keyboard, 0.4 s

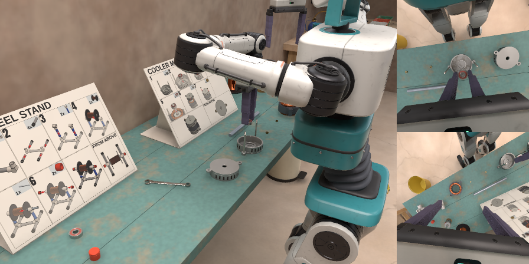R 338 316 1403, 0 100 0, -94 0 -35, 128. L 171 505 1093, 0 100 1, -54 1 -84, 31. Base. Camera 618, 0 45 89, 100 0 0

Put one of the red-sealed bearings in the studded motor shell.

L> d8 f48 s1 x3
